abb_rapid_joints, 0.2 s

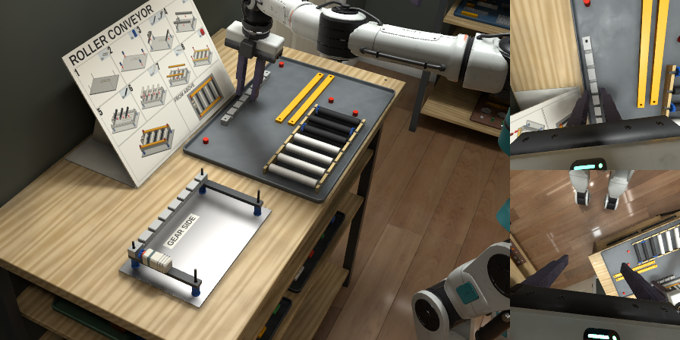R joints 116 4 -91 74 115 -97 72, 440 33 1103, 0 0 -100, 0 100 0, 128. L joints 87 38 -101 43 95 -75 130, 622 420 848, 7 5 -100, -82 -56 -9, 28. Torso joints 353. Base. Camera -530 1118 1732, 65 -41 -64, -51 -86 4
T_ROB_R: MoveAbsJ [116.3,4.0,-91.4,74.3,115.2,-97.4,71.6], vmax, fine, tool0;
T_ROB_R: g_MoveTo 128.0;
T_ROB_L: MoveAbsJ [86.7,37.7,-100.9,43.4,94.5,-75.2,130.0], vmax, fine, tool0;
T_ROB_L: g_MoveTo 28.3;
Set_torso [353.1];
Set_base [0.0,0.0,0.0];

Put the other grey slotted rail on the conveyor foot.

T_ROB_L: g_MoveTo 0.3;
Set_base [-0.3,0.0,0.0];
